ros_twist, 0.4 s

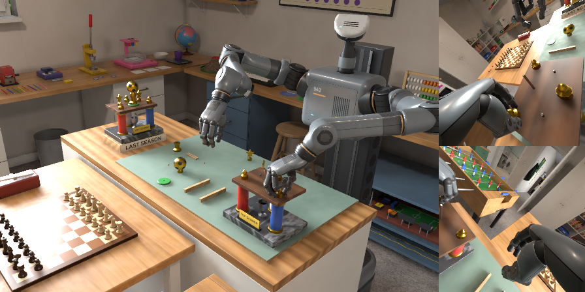R 655 -110 252, 0 0 -100, 97 25 0, 30, tips 17 24 124, 26 70 124, 6 70 124, -13 40 67. L 647 175 175, 2 -1 -100, -79 61 -2, 17, tips 18 -28 123, 25 -62 125, 6 -61 124, -13 -40 60. Base. Camera 1520 833 799, -63 -67 -40, -73 68 2

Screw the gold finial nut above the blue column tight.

right_twist: {linear: {x: 0.000, y: 0.000, z: 0.000}, angular: {x: 0.00, y: 0.00, z: 0.00}}
right_gripper: {position: 0.030}
right_thumb: {thumb_x: 0.000, thumb_y: 0.000, thumb_z: 0.000}
right_index: {index_x: 0.000, index_y: 0.000, index_z: 0.000}
right_middle: {middle_x: 0.000, middle_y: 0.000, middle_z: 0.000}
right_ring: {ring_x: 0.000, ring_y: 0.000, ring_z: 0.000}
left_twist: {linear: {x: -0.001, y: -0.002, z: -0.001}, angular: {x: 0.00, y: -0.01, z: -1.64}}
left_gripper: {position: 0.003}
left_thumb: {thumb_x: 0.000, thumb_y: 0.000, thumb_z: 0.000}
left_index: {index_x: 0.000, index_y: 0.000, index_z: 0.000}
left_middle: {middle_x: 0.000, middle_y: 0.000, middle_z: 0.000}
left_ring: {ring_x: 0.000, ring_y: -0.001, ring_z: -0.002}
cmd_vel: {linear: {x: 0.000, y: 0.000}, angular: {z: 0.000}}
